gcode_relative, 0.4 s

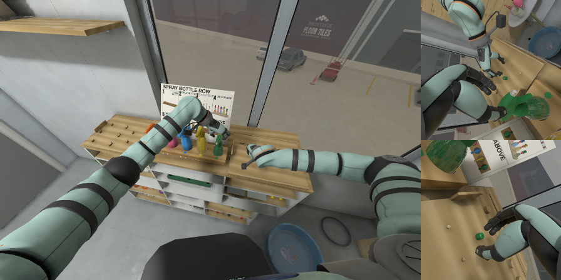R 483 -255 69, 12 -20 -97, 99 2 12, 29, tips 12 18 104, 20 60 105, 6 60 105. L 525 -94 184, 32 -12 -94, 35 94 0, 33, tips 13 -17 104, 17 -63 106, 4 -62 105. Base. Head -6 45. Camera 94 -10 633, 68 -7 -73, -10 -99 0

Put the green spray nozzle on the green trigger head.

T1 G91 G1 X37.6 Y-25.2 Z-17.1 A10.2 B6.8 C-7.9 S29.0
